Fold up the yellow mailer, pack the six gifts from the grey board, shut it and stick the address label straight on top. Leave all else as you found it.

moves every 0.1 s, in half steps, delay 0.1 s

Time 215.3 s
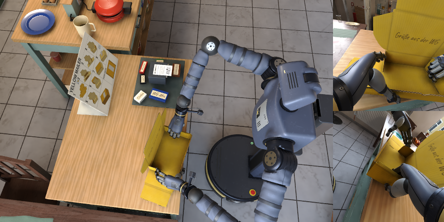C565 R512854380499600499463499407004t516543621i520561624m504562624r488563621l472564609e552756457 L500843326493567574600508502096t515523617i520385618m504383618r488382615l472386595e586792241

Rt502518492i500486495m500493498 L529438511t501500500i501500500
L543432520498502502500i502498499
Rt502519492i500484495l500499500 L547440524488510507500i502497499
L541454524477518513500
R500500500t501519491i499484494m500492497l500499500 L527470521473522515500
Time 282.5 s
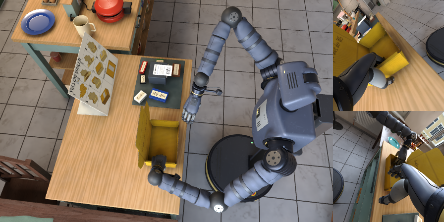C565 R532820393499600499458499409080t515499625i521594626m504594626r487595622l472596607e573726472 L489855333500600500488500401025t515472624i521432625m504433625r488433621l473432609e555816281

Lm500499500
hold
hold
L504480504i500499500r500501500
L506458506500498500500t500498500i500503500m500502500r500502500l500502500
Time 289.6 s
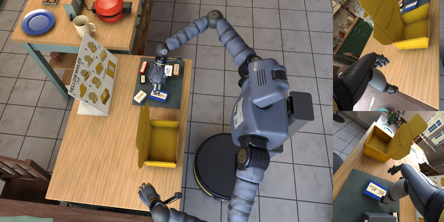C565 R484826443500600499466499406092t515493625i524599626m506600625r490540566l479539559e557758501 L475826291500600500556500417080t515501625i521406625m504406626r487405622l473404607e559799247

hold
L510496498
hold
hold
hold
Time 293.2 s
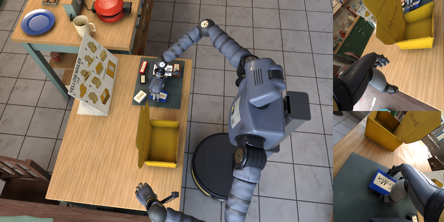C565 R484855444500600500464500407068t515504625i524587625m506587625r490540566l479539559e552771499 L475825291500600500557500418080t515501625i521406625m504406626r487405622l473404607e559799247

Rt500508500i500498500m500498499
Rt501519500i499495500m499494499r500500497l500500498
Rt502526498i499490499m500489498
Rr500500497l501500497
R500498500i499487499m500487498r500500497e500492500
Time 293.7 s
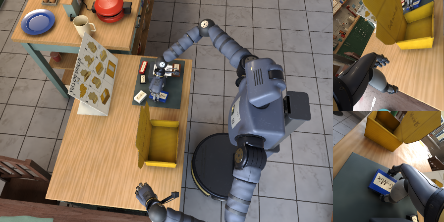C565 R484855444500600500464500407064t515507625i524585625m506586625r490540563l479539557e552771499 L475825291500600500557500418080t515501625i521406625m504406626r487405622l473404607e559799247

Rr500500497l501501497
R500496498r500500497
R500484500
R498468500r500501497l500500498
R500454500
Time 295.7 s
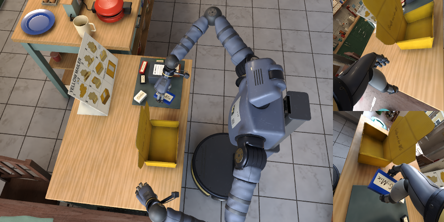C565 R494829426500600501443500418064t515507624i523585625m506585625r490543556l478542551e557751500 L475825291500600500557500418080t515501625i521406625m504406626r487405622l473404607e559799247

R522500421498532500500e459520476
R510498415498534500500e442524463
R498498412498538500500e429520447
R490498408500540502500e421518432
R484500409500538502500e420516418
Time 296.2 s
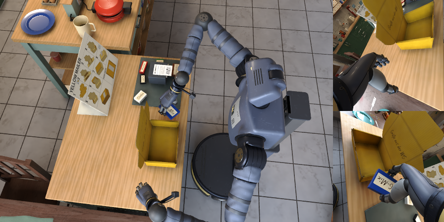C565 R499829404501600500421501438064t515507624i523585625m506585625r490543556l478542551e543753491 L475825291500600500557500418080t515501625i521406625m504406626r487405622l473404607e559799247

R480498411498538500500e426510407
R480498413498538500500
R482496413500538500500
R482496411500538500500
R480494409500538502500e456506382
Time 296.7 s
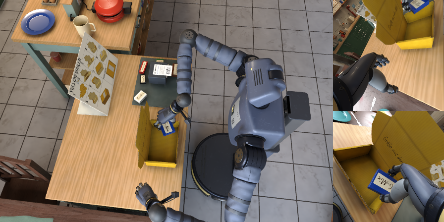C565 R494829378501600500404500473064t515507624i523585625m506585625r490543556l478542551e522757459 L475825291500600500557500418080t515501625i521406625m504406626r487405622l473404607e559799247

R480496411500538502500e466504379
R480502415500536500500e477512385
R482522425500532500500e485536397
R485544441500526500500e490572422
R493568470500514500500e498602462
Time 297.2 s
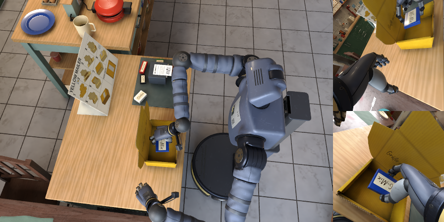C565 R489830357500600500400500503064t515507624i523585625m506585625r490543556l478542551e516761435 L475825291500600500557500418080t515501625i521406625m504406626r487405622l473404607e559799247

R498582494e508618494
R500588504500500502500t500524497i500488499m499488498e514612505
R500578504e518594503
R502562502e518574503
R500540500e516554503
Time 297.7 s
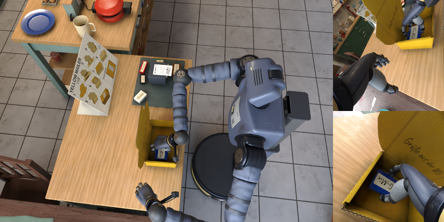C565 R488852353501600500400501510064t514507624i524585625m506585625r490543556l478542551e519792431 L475825291500600500557500418080t515501625i521406625m504406626r487405622l473404607e559799247

R500520500
hold
hold
hold
Rt501516499i499492500m500492499
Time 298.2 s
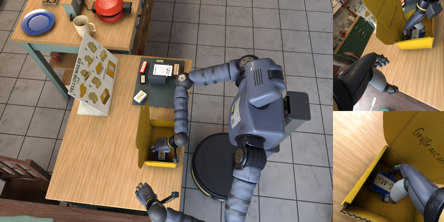C565 R488856353500600500400500509064t514506624i524585625m506585625r490543556l478542551e520796431 L475825291500600500557500418080t515501625i521406625m504406626r487405622l473404607e559799247

Rt500504500i500498500m500498500e504510502
Rt500499500i500501500m500501500
Rt500498500i500502500m500502500
Rt500497500i500504500m500504500
Rt500496500i500506500m500505500r500499501l500500501
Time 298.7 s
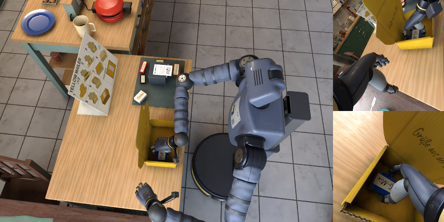C565 R488856353500600500400500509070t514503624i524587625m506588625r490543556l478542551e521797431 L475825291500600500557500418080t515501625i521406625m504406626r487405622l473404607e559799247

Rm500505500r500498504l500499504
Ri500503500r500499503l500499503
Rt501500500r500498506l501498505
Rr500499504l500500503
Rr500500504l500500503
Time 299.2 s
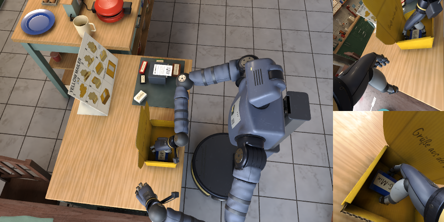C565 R488856353500600500400500509077t515500624i524592625m506593625r490541562l478540556e521797431 L475825291500600500557500418080t515501625i521406625m504406626r487405622l473404607e559799247

R498500500r500500502
R498490500r500500502l501500502
R498464500r500500502
R498436500r500500502
R500412500r500499501l500499501
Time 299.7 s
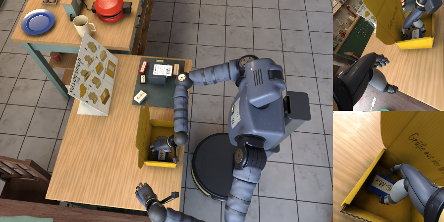C565 R487849353500600500400500509077t515501624i524592625m506593625r490541566l479540559e520794431 L475825291500600500557500418080t515501625i521406625m504406626r487405622l473404607e559799247

R502400506
R507404526498502500500
R512424551e495462554
R520458581496500500500e504476586
R523488603494500500500
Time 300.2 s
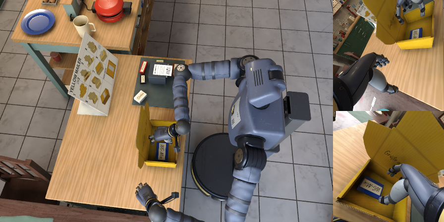C565 R489828360499600498401499510077t515501624i524593625m506593625r490540566l478539560e518786438 L475825290500600500557500418080t515501625i521406625m504406626r487405622l473404607e559799247

R525502613494500500500
R525504615494500500500
R525504611494500498500e554502620
R525504609494500498500e563494615
R525502607494502500500e573494613
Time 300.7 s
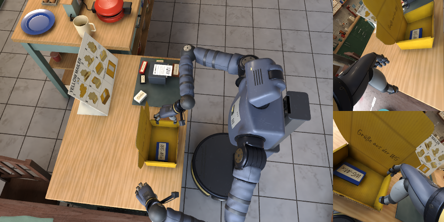C565 R496828390499600492400500510077t515501624i524593625m506593625r490540566l478539560e527786469 L475825291500600500557500418080t515501625i521406625m504406626r487405622l473404607e559799247

R525502609494502500500t500501500m500499500e587494610
R525502611494500500500e601488603
R525504611494500500500e615482599
R523504611494500500500e622478584
R523504609494500500500e630472574
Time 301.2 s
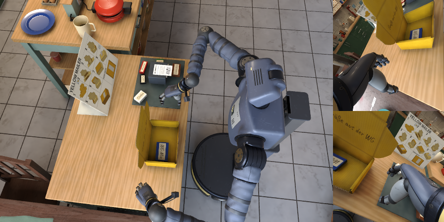C565 R502829419498599486401499511076t515501624i524593625m506592625r490540566l478539560e552783498 L475825291500600500557500418080t515501625i521406625m504406626r487405622l473404607e559799247

R523502607494500500500
R525502605494502500500i500499500
R527502605494502500500
R527500607492500500500
R527500607492500500500
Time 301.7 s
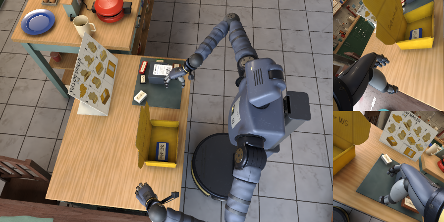C565 R509830447497598481401500511076t515501624i524592625m506592625r490540566l478539560e587775512 L475825291500600500557500418080t515501625i521406625m504406626r487405622l473404607e559799247

R527500607494502500500t500501500
R527498607494502500500
R527498607494500500500
R525500609494500500500e565480487
R523508605494500500500
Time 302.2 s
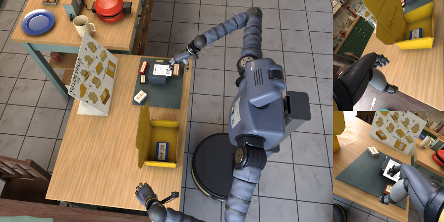C565 R516829476497597474401500512075t515502624i524592625m506592625r490540566l478539560e614765512 L475825291500600500557500418080t515501625i521406625m504406626r487405622l473404607e559799247

R518526593494500500500
R515544573496500500500
R510554540
R505550512
R502528500
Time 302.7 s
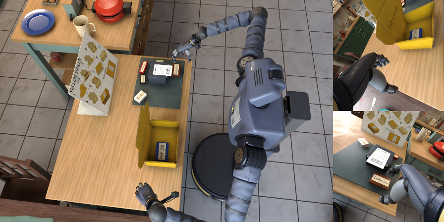C565 R520840494496595470401500512075t515502624i524592625m506592625r490540566l478539560e620764510 L475825291500600500557500418080t515501625i521406625m504406626r487405622l473404607e559799247

hold
R500500500
hold
R498506500
R490522500
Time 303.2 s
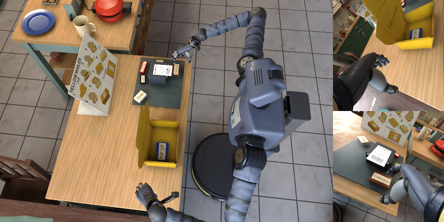C565 R520841495496596471401500512075t515502624i524592625m506592625r490540566l478539560e619764511 L475825291500600500557500418080t515501625i521406625m504406626r487405622l473404607e559799247

R478538501
R464540502
R460538502
R472538499
R488536501
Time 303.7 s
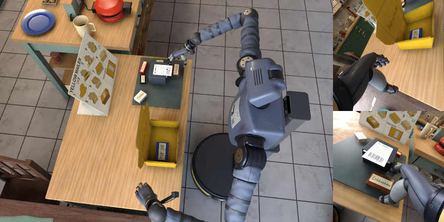C565 R512852495497596471401500512075t515502624i524592625m506592625r490540566l478539560e609769513 L475825291500600500557500418080t515501625i521406625m504406626r487405622l473404607e559799247

R498520500
hold
hold
Rt500507500i500494500m500494500
Rt500513500i500487500m500488500
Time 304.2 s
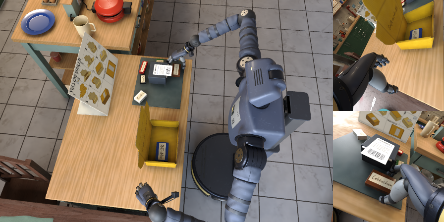C565 R512854495496596471401500512074t515502624i524591625m506592625r490540566l478539560e607769513 L475825291500600500557500418080t515501625i521406625m504406626r487405622l473404607e559799247

Rt500513500i500488500m500488500
Rt500512500i500488500m500488500
Rt500499500i500499500m500496500
Rt500509499i499496499m500497499r500500499l501500499
Rt501519497i499493499m500494498r500500497l501500497
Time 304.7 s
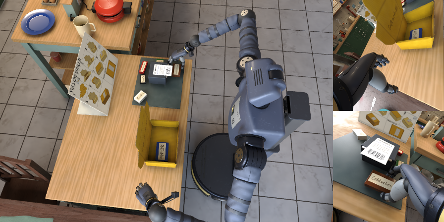C565 R512854495496596471401500512053t515512624i524579625m506579626r490540566l478539560e607769513 L475825291500600500557500418080t515501625i521406625m504406626r487405622l473404607e559799247

Rt501524496i499490499m500492498
Rm500491498r500500497l501500497
Rt502524496i499487498m500488497r500500497
R498500500r500500497l500500498
Rr500500497l500500498
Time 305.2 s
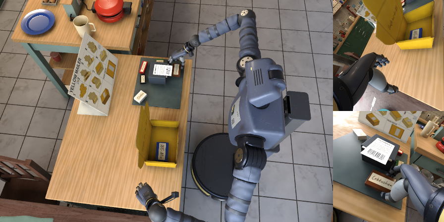C565 R512854495496596471401500512050t515515624i524579625m507579625r490540561l479539555e607769513 L475825291500600500557500418080t515501625i521406625m504406626r487405622l473404607e559799247

R502496500
R510480502r500501497l500501498
R522464501
R536452500
R540454498r499501499l500501499
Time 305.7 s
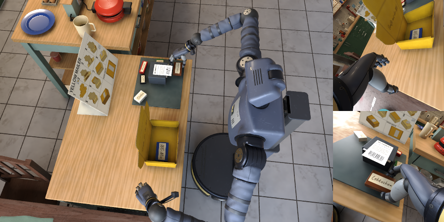C565 R516848495496596471401500512050t515515624i524579625m507579625r490540557l479540552e613766512 L475825291500600500557500418080t515501625i521406625m504406626r487405622l473404607e559799247

R526474499
R506492500
Rr500501499l500501499
hold
hold
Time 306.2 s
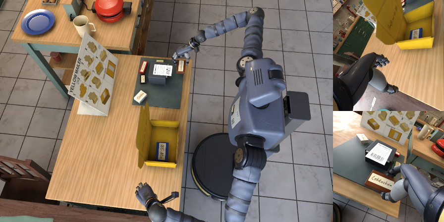C565 R519845495496596471401500512050t515515624i524579625m507579625r490542556l478542551e617764511 L475825291500600500557500418080t515501625i521406625m504406626r487405622l473404607e559799247

hold
R502498500
R502498500
hold
hold
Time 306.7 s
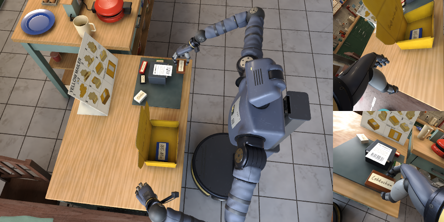C565 R520844495496596471401500512050t515515624i524579625m507579625r490542556l478542551e617764511 L475825291500600500557500418080t515501625i521406625m504406626r487405622l473404607e559799247

R500466500
R500434498e526494493
R495420478t503524495m499488497r500501500e524494493
R490424452e512500497
R482452425
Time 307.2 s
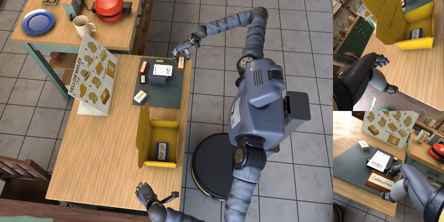C565 R519829490496596471401500512050t516515624i524579625m506579625r490542556l478542551e621763510 L475825291500600500557500418080t515501625i521406625m504406626r487405622l473404607e558800247

R478480405
R475498395
R475498393
R477496391
R479496391
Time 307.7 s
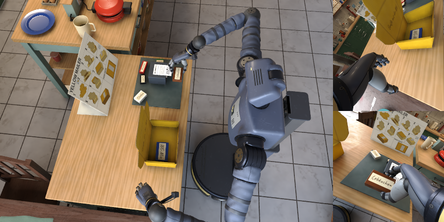C565 R513827463496596471401500512050t516515624i524579625m506579625r490543556l478542551e608768513 L475825291500600500557500418080t515501625i521406625m504406626r487405622l473404607e559799247

R477498391498498500500
R477500391
R475502391e387536489
R473502391e379536478
R473502391e374538464
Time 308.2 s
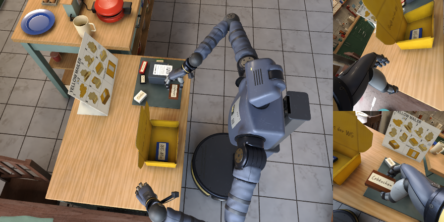C565 R506827434497596471401500511050t516515624i524579625m506579625r490543556l478542551e580777511 L475825291500600500557500418080t515501625i521406625m504406626r487405622l473404607e559799247

R475504391e376538452
R475502393e379534440
R475500393e385530429
R475500391e392528423
R473500391500498502500e400524411
